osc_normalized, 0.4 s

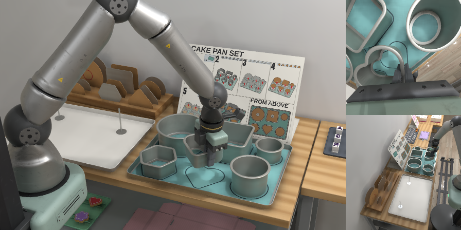R 331 -385 926, 4 6 -100, -68 -73 -7, 7. Base. Camera -776 -733 1736, 81 33 -49, 36 -93 -3

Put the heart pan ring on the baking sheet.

[-0.006, -0.027, -0.060, 0.000, 0.000, 0.000, 1.00, 0.000, 0.000, 0.000]
